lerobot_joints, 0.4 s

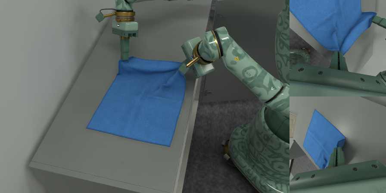R joints 65 50 -34 73 112 -103 42, 621 -381 935, 32 39 -86, 6 -92 -40, 2. L joints 68 -15 -54 75 82 -100 99, 481 -217 938, 7 -56 -82, -4 -83 56, 3. Torso joints 264. Camera 914 337 1613, -29 -58 -76, -86 50 -6
{"right_j1.pos": 65.4, "right_j2.pos": 50.3, "right_j3.pos": -33.6, "right_j4.pos": 73.2, "right_j5.pos": 112.4, "right_j6.pos": -102.6, "right_j7.pos": 41.8, "right_grip.pos": 2, "left_j1.pos": 68.4, "left_j2.pos": -14.7, "left_j3.pos": -54.5, "left_j4.pos": 75.3, "left_j5.pos": 82.1, "left_j6.pos": -99.9, "left_j7.pos": 99.2, "left_grip.pos": 2, "t1.pos": 264.4}

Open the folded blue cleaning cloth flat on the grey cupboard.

{"right_j1.pos": 61.7, "right_j2.pos": 54.3, "right_j3.pos": -34.9, "right_j4.pos": 69.8, "right_j5.pos": 118.2, "right_j6.pos": -108.2, "right_j7.pos": 38.8, "right_grip.pos": 3, "left_j1.pos": 63.3, "left_j2.pos": -17.0, "left_j3.pos": -60.2, "left_j4.pos": 73.2, "left_j5.pos": 77.0, "left_j6.pos": -89.9, "left_j7.pos": 97.2, "left_grip.pos": 3, "t1.pos": 265.1}
